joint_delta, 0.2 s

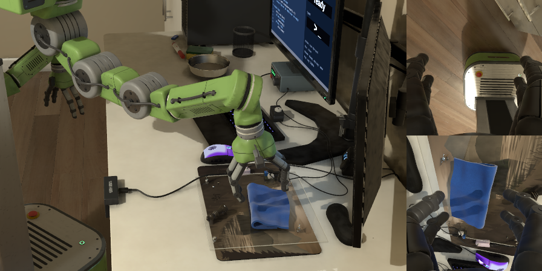R joints 94 61 16 40 137 138 -97, 75 -844 830, 16 -16 -98, -67 70 -22, 84, tips 18 -50 147, 18 50 147, -18 50 147, -18 -50 147. L joints -7 -30 45 98 118 151 -145, 369 161 594, 0 0 -100, 0 -100 0, 126, tips 18 74 147, 18 -74 147, -18 -74 147, -18 74 147. Torso joints 468. Camera -916 -1382 1605, 71 50 -50, 59 -81 2

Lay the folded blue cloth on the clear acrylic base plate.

R499594431441534441534508t500496500i500504500m500505500r500496500
